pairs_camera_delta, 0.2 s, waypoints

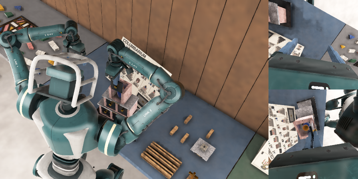R -85 -38 1279, -4 65 75, -51 64 -58, 5. L -323 -168 1489, -4 65 75, -86 -41 31, 104. Base. Camera 1308, 4 -65 -75

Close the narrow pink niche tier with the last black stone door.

R: position x=+0 y=+3 z=+4 grip=-5 | L: position x=+0 y=+0 z=+0 | base forward=+0 left=+0 turn_left=+0.0
